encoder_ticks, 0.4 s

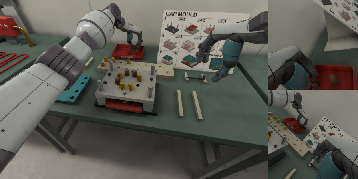R joints 134 71 -77 138 -110 79 -120, 605 -218 193, 12 2 -99, 98 15 12, 70, tips 22 13 153, 33 103 155, 9 103 154. L joints 114 9 -45 33 76 -68 -45, 1062 45 44, 7 -10 -99, -55 83 -12, 12, tips 21 -39 153, 33 -74 155, 9 -69 153. Torso joints 280. Base. Camera 260 5 413, 71 4 -70, 6 -100 0
3578,2855,1168,3621,791,2947,688,70,22,13,153,33,103,155,9,103,154,3344,2149,1539,2423,2916,1275,1537,12,21,-39,153,33,-74,155,9,-69,153,280,0,0,2048

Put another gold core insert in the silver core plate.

3577,2854,1167,3621,790,2947,689,70,22,13,153,33,104,155,9,104,154,3365,2174,1514,2478,2934,1250,1588,21,21,-35,153,33,-78,155,9,-77,154,281,0,0,2048
